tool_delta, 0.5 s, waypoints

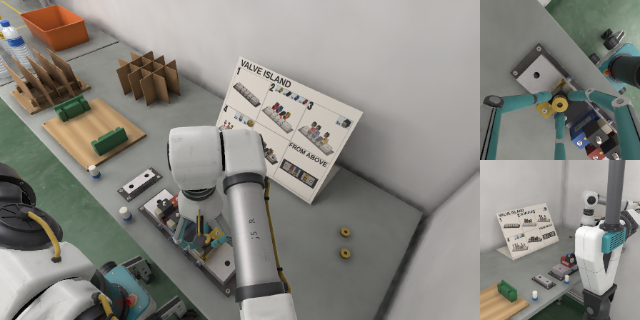R -66 588 275, -2 100 0, -91 -2 42, 30, tips 0 -22 199, 18 10 199, -19 11 199. Base. Camera 696, 2 75 66, 100 -2 0

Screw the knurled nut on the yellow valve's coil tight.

R500501500500500423501t500501500i499499500m500500500 B500499500
